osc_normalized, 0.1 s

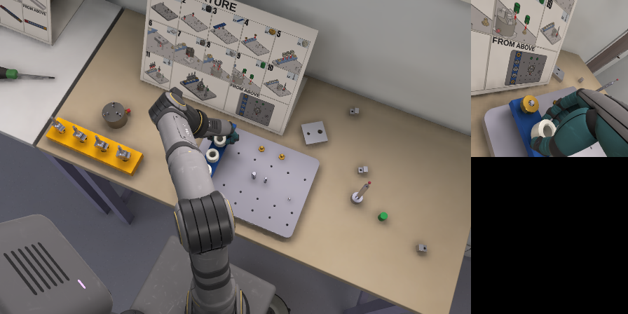R 425 179 63, 3 3 -100, 48 -88 -1, 22, tips 14 23 105, 18 57 105, 3 58 105. Base. Camera 9 -63 1126, 34 16 -93, 44 -90 1

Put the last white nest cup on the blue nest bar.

[0.000, 0.000, 0.000, 0.000, 0.000, 0.000, 0.82, 0.000, 0.000, 0.000, 0.000, 0.000, 0.000, 0.000, 0.000, 0.000, 0.000, 0.000, 0.000]
